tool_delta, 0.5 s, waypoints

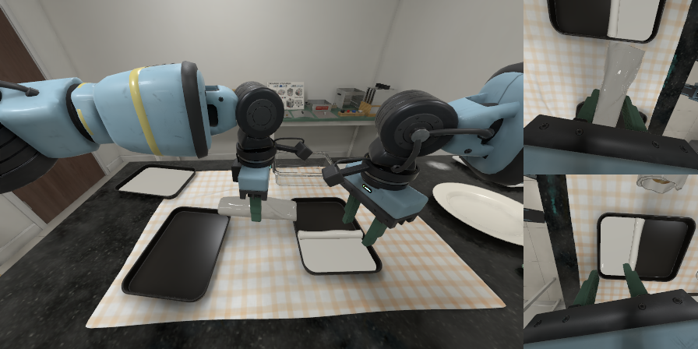R 190 282 220, 1 100 0, -31 0 95, 44. L -9 279 272, 0 100 0, -10 0 -99, 40. Base. Head 0 35. Camera 405, 0 57 82, 100 0 0

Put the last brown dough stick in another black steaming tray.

R501500500 L499500500500500500498 B500479499
